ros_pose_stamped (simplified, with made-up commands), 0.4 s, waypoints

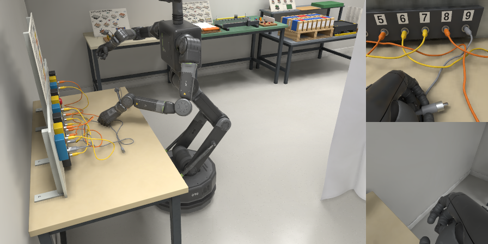R 437 -328 235, 51 24 -83, 42 -91 0, 12, tips 17 28 106, 17 66 108, 7 44 74, -10 40 66, -21 39 60. L 504 107 -3, 14 -54 -83, -97 -25 -1, 4, tips 17 -31 106, 19 -55 108, 7 -43 74, -10 -40 65, -21 -40 59. Base. Camera 675 1785 880, -32 -82 -48, -93 37 -2
right_pose: {position: {x: 0.4372, y: -0.3283, z: 0.2353}, orientation: {x: -0.933, y: -0.206, z: -0.288, w: 0.066}}
right_gripper: {position: 0.0121}
right_thumb: {thumb_x: 0.0170, thumb_y: 0.0279, thumb_z: 0.1061}
right_index: {index_x: 0.0175, index_y: 0.0662, index_z: 0.1076}
right_middle: {middle_x: 0.0066, middle_y: 0.0438, middle_z: 0.0738}
right_ring: {ring_x: -0.0097, ring_y: 0.0405, ring_z: 0.0662}
right_little: {little_x: -0.0215, little_y: 0.0394, little_z: 0.0595}
left_pose: {position: {x: 0.5044, y: 0.1074, z: -0.0025}, orientation: {x: 0.755, y: -0.588, z: 0.233, w: 0.176}}
left_gripper: {position: 0.0037}
left_thumb: {thumb_x: 0.0174, thumb_y: -0.0307, thumb_z: 0.1061}
left_index: {index_x: 0.0187, index_y: -0.0552, index_z: 0.1077}
left_middle: {middle_x: 0.0066, middle_y: -0.0435, middle_z: 0.0735}
left_ring: {ring_x: -0.0097, ring_y: -0.0405, ring_z: 0.0655}
left_little: {little_x: -0.0210, little_y: -0.0396, little_z: 0.0586}
base: {forward: 0.0000, left: 0.0000, turn_left: 0.000}

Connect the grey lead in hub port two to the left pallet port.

right_pose: {position: {x: 0.4377, y: -0.3281, z: 0.2352}, orientation: {x: -0.933, y: -0.207, z: -0.288, w: 0.066}}
right_gripper: {position: 0.0123}
right_thumb: {thumb_x: 0.0171, thumb_y: 0.0278, thumb_z: 0.1062}
right_index: {index_x: 0.0175, index_y: 0.0661, index_z: 0.1076}
right_middle: {middle_x: 0.0066, middle_y: 0.0439, middle_z: 0.0734}
right_ring: {ring_x: -0.0098, ring_y: 0.0406, ring_z: 0.0654}
right_little: {little_x: -0.0213, little_y: 0.0391, little_z: 0.0592}
left_pose: {position: {x: 0.5033, y: 0.1075, z: 0.0262}, orientation: {x: 0.759, y: -0.582, z: 0.231, w: 0.177}}
left_gripper: {position: 0.0000}
left_thumb: {thumb_x: 0.0194, thumb_y: -0.0475, thumb_z: 0.0982}
left_index: {index_x: 0.0224, index_y: -0.0387, index_z: 0.0977}
left_middle: {middle_x: 0.0066, middle_y: -0.0432, middle_z: 0.0684}
left_ring: {ring_x: -0.0097, ring_y: -0.0404, ring_z: 0.0604}
left_little: {little_x: -0.0206, little_y: -0.0402, little_z: 0.0546}
base: {forward: 0.0000, left: -0.0002, turn_left: 0.000}
